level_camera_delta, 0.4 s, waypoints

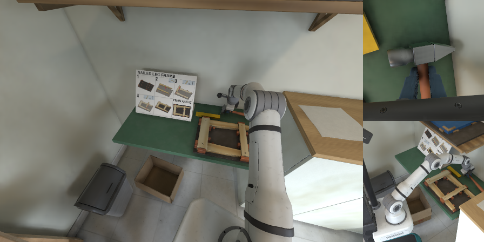R 341 654 716, 12 94 32, 34 -34 88, 16. Base. Head 29 47. Camera 1508, 0 73 68, 100 0 0

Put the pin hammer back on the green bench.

R501514504500500500484 B500500500 E501500
